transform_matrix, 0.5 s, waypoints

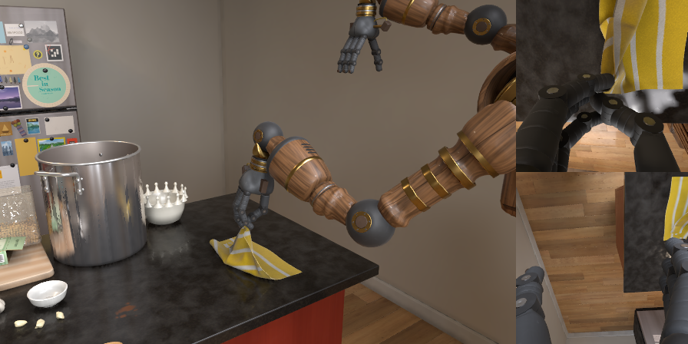R 667 16 1461, 0 0 -100, 0 100 0, 126, tips 0 -75 145, 23 74 147, 0 74 147, -23 74 147. L 617 474 1076, 10 20 -97, -25 -94 -22, 0, tips 0 -4 140, 23 3 142, 0 -17 149, -23 1 142. Camera -248 1030 1514, 79 -54 -28, -56 -83 0
right matrix: -1.000 0.000 -0.001 0.667 0.000 1.000 -0.001 0.016 0.001 -0.001 -1.000 1.461; gripper: 0.126; thumb: 0.000 -0.075 0.145; index: 0.023 0.074 0.147; middle: 0.000 0.074 0.147; ring: -0.023 0.074 0.147
left matrix: 0.964 -0.247 0.102 0.617 -0.264 -0.943 0.205 0.474 0.046 -0.224 -0.974 1.076; gripper: 0.000; thumb: 0.000 -0.004 0.140; index: 0.023 0.003 0.142; middle: 0.000 -0.017 0.149; ring: -0.023 0.001 0.142

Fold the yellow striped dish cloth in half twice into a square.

right matrix: -1.000 0.001 -0.001 0.666 0.001 1.000 0.000 0.015 0.001 0.000 -1.000 1.461
left matrix: 0.967 -0.249 0.063 0.613 -0.255 -0.957 0.138 0.497 0.026 -0.149 -0.988 1.053; thumb: 0.000 -0.014 0.134; middle: 0.000 0.004 0.141
